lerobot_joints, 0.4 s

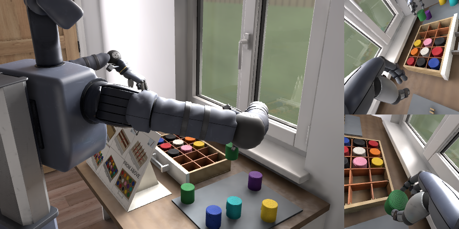R joints 65 67 -76 82 108 -45 -19, 573 -360 153, -10 24 -97, 91 42 1, 30, tips 14 16 124, 15 76 125, 6 45 63, -10 43 56, -22 42 51. L joints 77 35 -70 64 106 -67 -50, 654 158 243, 3 -9 -100, -31 95 -9, 16, tips 15 -31 125, 24 -62 125, 7 -63 125, -10 -40 66, -21 -39 60. Torso joints 719. Camera -529 -745 753, 79 48 -38, 51 -86 -2
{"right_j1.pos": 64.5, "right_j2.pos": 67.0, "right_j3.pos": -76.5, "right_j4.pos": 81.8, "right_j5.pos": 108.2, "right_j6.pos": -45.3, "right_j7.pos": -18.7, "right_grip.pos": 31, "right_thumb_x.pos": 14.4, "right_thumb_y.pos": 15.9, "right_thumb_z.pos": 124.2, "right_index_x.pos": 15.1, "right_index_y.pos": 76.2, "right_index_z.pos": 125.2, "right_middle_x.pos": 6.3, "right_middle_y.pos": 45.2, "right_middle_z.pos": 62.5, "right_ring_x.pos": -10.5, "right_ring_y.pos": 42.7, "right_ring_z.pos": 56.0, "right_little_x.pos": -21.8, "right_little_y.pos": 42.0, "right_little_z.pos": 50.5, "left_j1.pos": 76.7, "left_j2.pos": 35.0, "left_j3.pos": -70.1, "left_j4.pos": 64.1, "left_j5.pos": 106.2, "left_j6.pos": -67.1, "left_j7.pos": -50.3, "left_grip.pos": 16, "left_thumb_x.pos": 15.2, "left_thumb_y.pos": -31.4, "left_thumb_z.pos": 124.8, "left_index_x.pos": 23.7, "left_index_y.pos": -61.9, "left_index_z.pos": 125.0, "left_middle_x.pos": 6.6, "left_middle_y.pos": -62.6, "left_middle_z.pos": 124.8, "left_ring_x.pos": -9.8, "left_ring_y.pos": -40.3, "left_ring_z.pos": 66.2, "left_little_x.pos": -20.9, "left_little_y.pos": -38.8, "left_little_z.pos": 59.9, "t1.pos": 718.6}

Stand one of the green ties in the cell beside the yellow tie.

{"right_j1.pos": 69.6, "right_j2.pos": 57.9, "right_j3.pos": -81.4, "right_j4.pos": 82.9, "right_j5.pos": 97.8, "right_j6.pos": -42.4, "right_j7.pos": -3.5, "right_grip.pos": 15, "right_thumb_x.pos": 15.5, "right_thumb_y.pos": 28.7, "right_thumb_z.pos": 123.0, "right_index_x.pos": 16.2, "right_index_y.pos": 64.6, "right_index_z.pos": 123.3, "right_middle_x.pos": 6.3, "right_middle_y.pos": 44.9, "right_middle_z.pos": 62.9, "right_ring_x.pos": -10.2, "right_ring_y.pos": 42.6, "right_ring_z.pos": 56.2, "right_little_x.pos": -21.2, "right_little_y.pos": 41.6, "right_little_z.pos": 50.8, "left_j1.pos": 76.8, "left_j2.pos": 35.0, "left_j3.pos": -70.1, "left_j4.pos": 64.1, "left_j5.pos": 106.3, "left_j6.pos": -67.2, "left_j7.pos": -50.3, "left_grip.pos": 16, "left_thumb_x.pos": 15.2, "left_thumb_y.pos": -31.5, "left_thumb_z.pos": 124.8, "left_index_x.pos": 23.7, "left_index_y.pos": -61.8, "left_index_z.pos": 125.0, "left_middle_x.pos": 6.6, "left_middle_y.pos": -63.5, "left_middle_z.pos": 125.4, "left_ring_x.pos": -9.9, "left_ring_y.pos": -40.3, "left_ring_z.pos": 66.2, "left_little_x.pos": -20.7, "left_little_y.pos": -38.7, "left_little_z.pos": 59.9, "t1.pos": 717.8}
